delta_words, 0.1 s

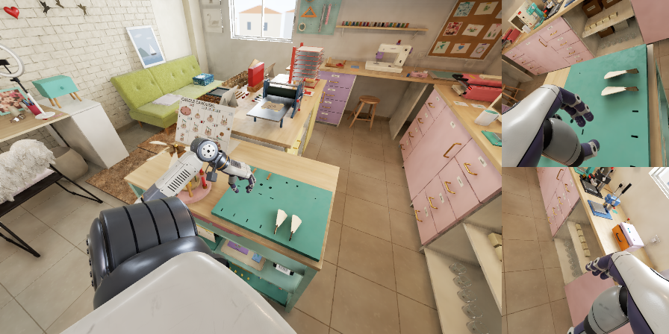R 446 298 104, 0 100 0, 93 0 38, 96, tips 15 -12 123, 21 106 124, 4 106 125, -13 107 122, -28 104 102. L -32 528 458, 4 100 0, -99 4 -16, 26, tips 15 -26 124, 23 -67 125, 6 -67 125, -10 -40 66, -21 -40 60. Head 51 42. Camera 720, 0 67 74, 100 0 0

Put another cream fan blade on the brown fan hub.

R right 0 L right 49 down 39 near 30 cw 12 open 1t500500500i499499500m499500500r500500499l500500500
